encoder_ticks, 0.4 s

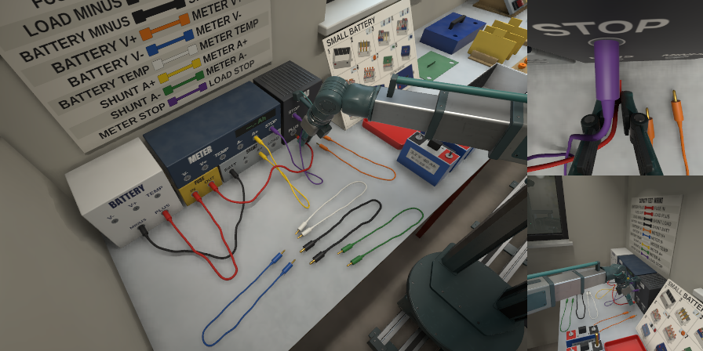R joints 65 85 102 102 -9 -66 27, 325 -683 43, 0 -36 -93, -100 0 0, 14. Torso joints 680. Base. Camera 789 -234 700, -33 -51 -80, -79 61 -6
2793,3019,102,102,1945,1292,2351,14,680,0,0,2048

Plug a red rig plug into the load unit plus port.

2792,3019,104,104,1945,1292,2352,0,680,0,0,2048
